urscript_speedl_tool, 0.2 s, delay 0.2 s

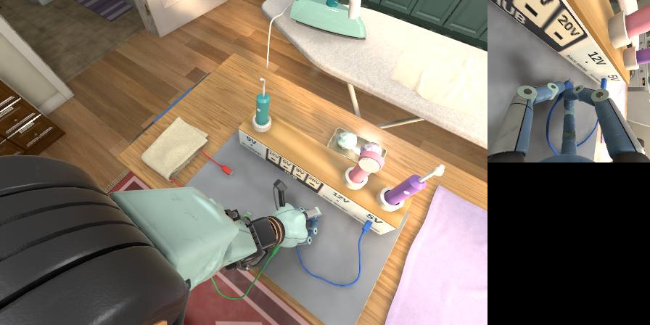R 154 606 152, 71 62 34, 65 -39 -66, 5, tips 0 -16 145, -1 -1 137, -12 8 145. Base. Camera 661, -3 89 45, 100 3 0

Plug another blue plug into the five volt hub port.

speedl(in_tool([0.006, -0.017, -0.005, 0.06, 0.02, -0.07]), a=5)
rq_move(255)
set_thumb([0.000, 0.000, 0.000])
set_index([0.000, 0.000, 0.000])
set_middle([0.000, 0.000, 0.000])
set_base([0.000, 0.000, 0.00])
